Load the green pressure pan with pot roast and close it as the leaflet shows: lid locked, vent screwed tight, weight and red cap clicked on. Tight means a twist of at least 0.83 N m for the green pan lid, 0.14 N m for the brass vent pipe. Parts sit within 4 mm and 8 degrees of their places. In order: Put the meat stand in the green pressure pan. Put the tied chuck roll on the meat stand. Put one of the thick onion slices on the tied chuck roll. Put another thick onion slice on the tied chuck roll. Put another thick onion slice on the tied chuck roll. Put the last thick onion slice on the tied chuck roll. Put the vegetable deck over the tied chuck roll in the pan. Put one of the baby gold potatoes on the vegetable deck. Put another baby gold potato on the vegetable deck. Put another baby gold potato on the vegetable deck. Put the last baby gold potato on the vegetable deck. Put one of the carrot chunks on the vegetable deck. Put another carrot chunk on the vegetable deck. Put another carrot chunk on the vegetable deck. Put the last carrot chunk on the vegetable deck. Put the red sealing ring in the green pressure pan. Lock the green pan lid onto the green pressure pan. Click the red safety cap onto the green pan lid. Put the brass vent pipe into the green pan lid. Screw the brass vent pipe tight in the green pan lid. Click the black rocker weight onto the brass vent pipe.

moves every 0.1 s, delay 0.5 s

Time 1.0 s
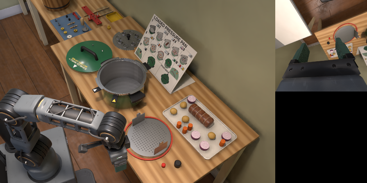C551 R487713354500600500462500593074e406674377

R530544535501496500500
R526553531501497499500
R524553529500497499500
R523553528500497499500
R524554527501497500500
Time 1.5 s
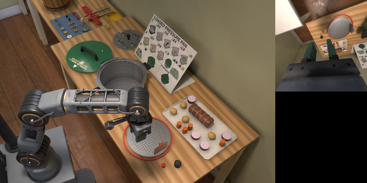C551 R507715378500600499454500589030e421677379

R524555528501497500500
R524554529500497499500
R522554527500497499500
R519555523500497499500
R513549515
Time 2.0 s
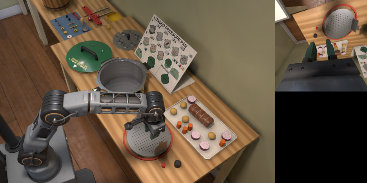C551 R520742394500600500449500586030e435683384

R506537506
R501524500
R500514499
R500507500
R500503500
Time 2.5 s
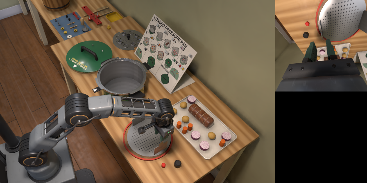C551 R531771408500600499444500583030e451696391

hold
hold
hold
R500509499
R500518498
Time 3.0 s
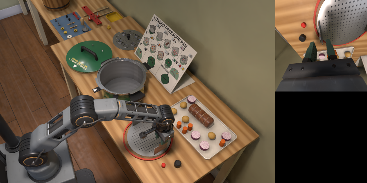C551 R532780409500600500444500583030e455701392

R499521498
R499517499
R500510499
hold
hold
R500499500500500500470
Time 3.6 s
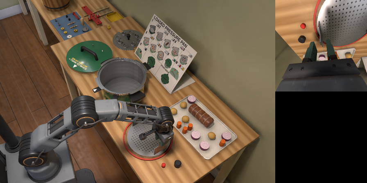C551 R532784408500600500444500583030e456702392

R500500500
R500501500
hold
hold
hold
hold
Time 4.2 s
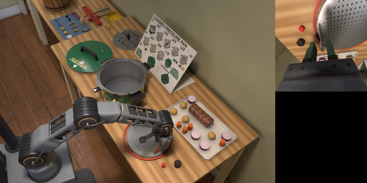C551 R532789408500600500444500583030e457703392

hold
hold
hold
hold
hold
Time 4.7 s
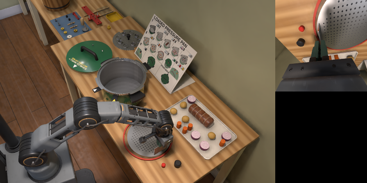C551 R532789408500600500444500583003e457703392

R499491500
R497480500
R490466499
R480459496
R465465493
R454478491501500501500
R451490490
R454496491
R466499493
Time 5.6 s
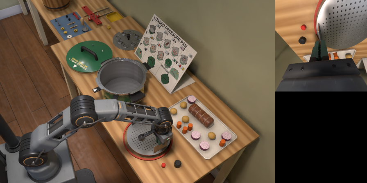C551 R530782408501600499444501583003e453699392

R479499496
R491499499
hold
R500499500
R500500500502500501500
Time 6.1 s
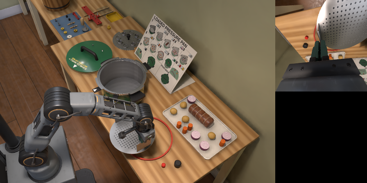C551 R508771403501600499444501583003e434683388

R500499500
hold
hold
hold
R500497500
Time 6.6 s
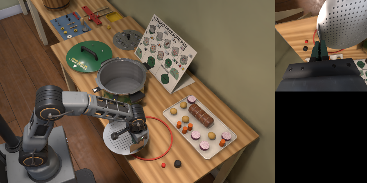C551 R503771402500600499444501583003e430681387

R500491500e500491500
R500482500e500482500
R499475500e499477500
R499473500e498478499
R500475500e499479500
R500478500e500479500
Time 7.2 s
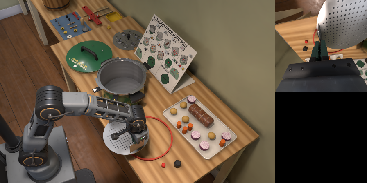C551 R503771402500600500444500583003e430681386

R500481500e501479500
R500486500e503481501
R500494500501500501500
hold
hold
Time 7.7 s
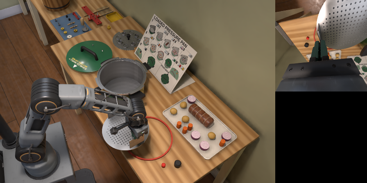C551 R503759402500600500444500583003e429670386

hold
hold
B502500500
B511500502
R500499501 B526500504
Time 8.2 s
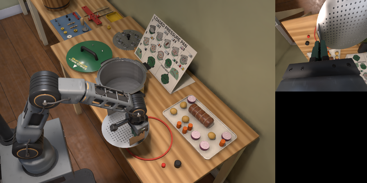C551 R503754402500600500444500583003e430663387

B541500506
B551500507
B554500508
B552500508
B543500507
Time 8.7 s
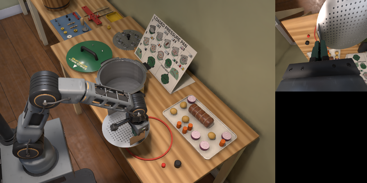C551 R504753402500600500444500583003e432663387

B531500505
B514500502
hold
hold
hold
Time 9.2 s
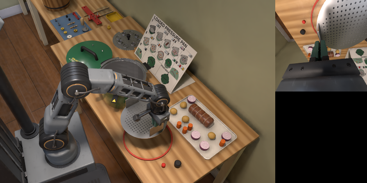C551 R528754416500600500442500582003e455663398

hold
hold
hold
hold
R500488500
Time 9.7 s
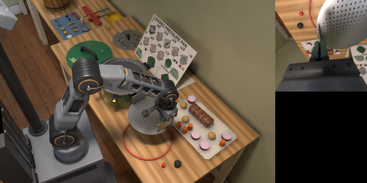C551 R534753420500600500441500581003e462663402

R499477502
R494467511
R487463522
R478466536
R471474546501501501500
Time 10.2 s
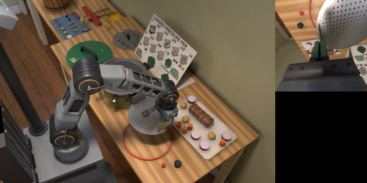C551 R534754420500600500441500581003e462663402

R468479551
R468479553501501501500
R467481553
R466485554
R465492554
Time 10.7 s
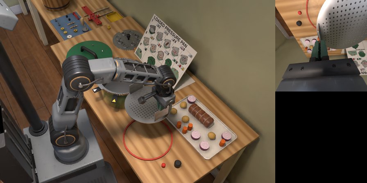C551 R529738428500600500441500581003e453660402

R466498555502501501500
R467506553
R470513547501501501500
R479518533
R489519519
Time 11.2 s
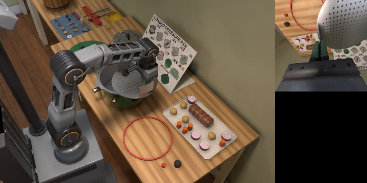C551 R511728456500600499443500582003e446658407

R496515507
R498510502
hold
R500501500
hold
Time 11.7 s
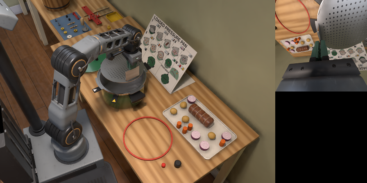C551 R495732481500600499444501583003e446660416

hold
hold
R500508501
R500518503
R499530502501500500500
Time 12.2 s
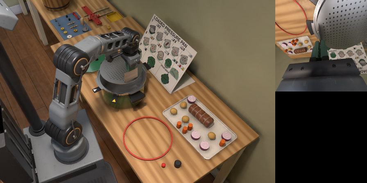C551 R494737483500600500444500583003e447661418

R499538500
R499541499
R500542500
R500542500
R499542500
R499540500
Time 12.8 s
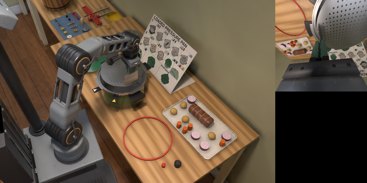C551 R494745484500600500444500583003e448663420

R499537500
R500526500
R500515499
R500506500
hold
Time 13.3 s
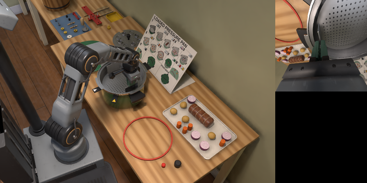C551 R494769484500600500444500583003e454668429

hold
R500499500
hold
hold
hold
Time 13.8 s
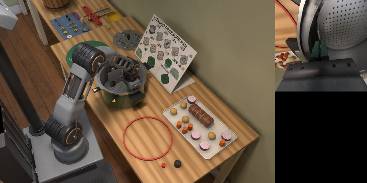C551 R494782484500600500444500583003e458673434

R500504501500500500500
R500509501
R499510501500500500500
R499508500499500500514
R500505499500500500506
R500502500
hold
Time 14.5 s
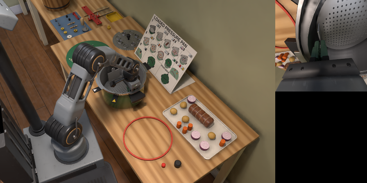C551 R494782484501600500444501583003e458674435

hold
hold
hold
hold
hold
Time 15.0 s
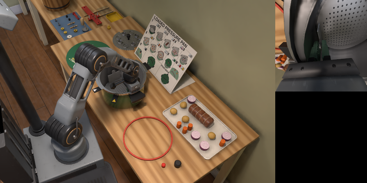C551 R494786484501600499444502583013e459676437

hold
R500489500
R500476499
R500461499
R500453499
R503455503
R506463507
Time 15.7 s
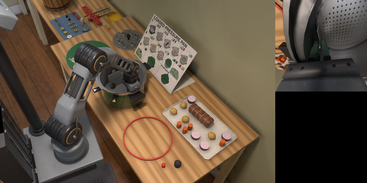C551 R494786484501600499444502583009e459676437

R509480511
R510494512
R507500508
hold
hold
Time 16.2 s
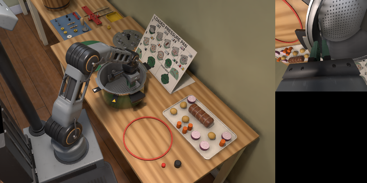C551 R494767484501600499444501583009e454668428

hold
B501500499
B506500492
B515500478
R502501500 B525499461
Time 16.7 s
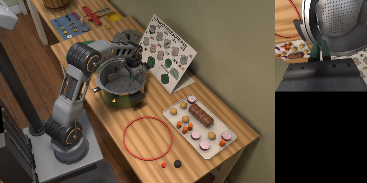C551 R498761489501600499444502583009e455669430

R503501500500501501500 B533498447
R502501499 B540498438
B544497433
B546497431
B545497432
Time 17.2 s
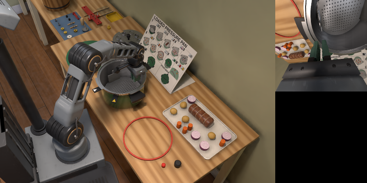C551 R503761487501600499447502585009e458669430

B541498440
B535498448
B526499461
B516499476
R498499501
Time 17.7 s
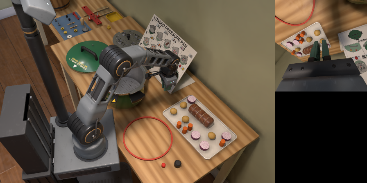C551 R545762470500600499469501595009e488669425

hold
hold
R501500500
hold
hold
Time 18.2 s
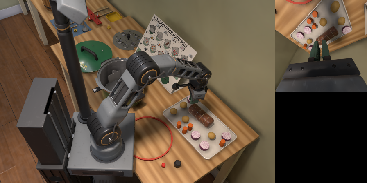C551 R573762452500600499485501599009e509669417

hold
R504507501500507501540 B500500500
R508516503500515503540
R514525505500524505540
R517531507501531506540
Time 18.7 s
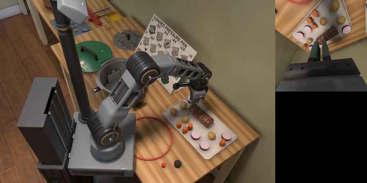C551 R573761452500600499485501599009e509669417

R518534508502534506540
R519535509503534506540
R519534509504533505540
R518533508504533505532
R515526507504526504500
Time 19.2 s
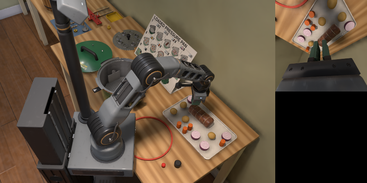C551 R576767454496600499506501600014e514674419

R511518505503518502500
R507511503502512500500
R504506502502508500500
R502503501
hold
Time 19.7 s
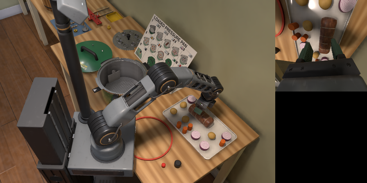C551 R586786458487599510563501577059e529690423

hold
hold
hold
R500508500
R500517500
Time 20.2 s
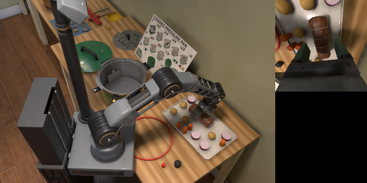C551 R589792460487598516578500562073e532695423

R500522500
R499521500
R499516500
R500510500
R500507500
R500506500500500500475
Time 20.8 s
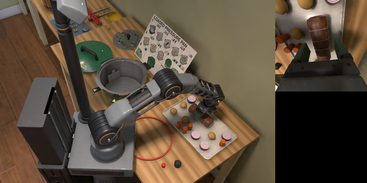C551 R590797460487598516578500562073e533697424

hold
R500501500
hold
hold
hold
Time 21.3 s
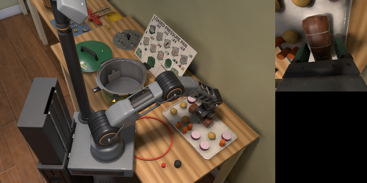C551 R589804460487598516578500562073e535702425

hold
hold
hold
R500490500500500500490
R500478500
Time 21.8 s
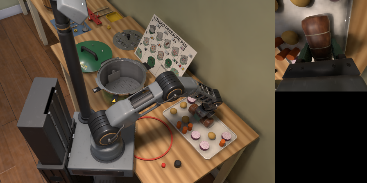C551 R589804460487598516578500562055e535702425

R501460500
R500446499
R497438501500499500500
R492437503500497500500
R482440508500493500500
R472446511500489500500
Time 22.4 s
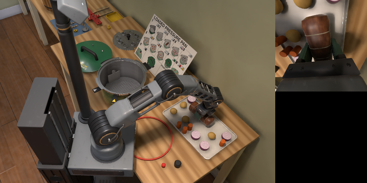C551 R589798460487598516578500562056e534700424

R459457516500484501500
R450468520500481501500
R445480523500479501500
R443489523500478500500
R440495524500477500500
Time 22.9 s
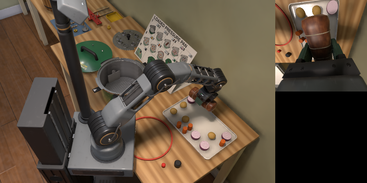C551 R584767462487598515574499568056e524683421

R439497525500477501500
R441498525500477501500
R441499524500477501500
R441499524500477500500
R442498524500477500500
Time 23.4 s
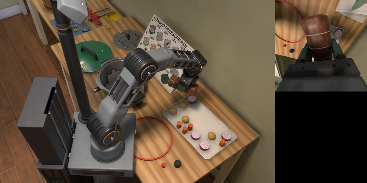C551 R557755473482598509544500590056e507670422

R442498524500477501500
R441499524500477501500
R441504523500477501500
R444512522500477501500
R449523521500479501500
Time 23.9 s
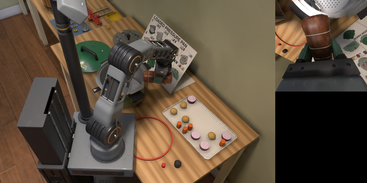C551 R525755486480598500503500600056e493665425

R453534519501482500500
R463546514501486500500
R475554509500490501500
R486557506500494501500
R493554503
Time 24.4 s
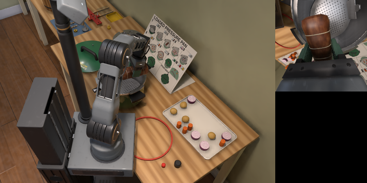C551 R495758498481598491462501592056e483665432

R498542500
R500529499
R500517500
R500509500
R500504500
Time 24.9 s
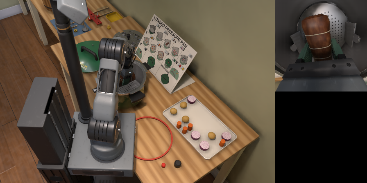C551 R480785504483598488445500583056e479676448

hold
hold
hold
hold
R500502500
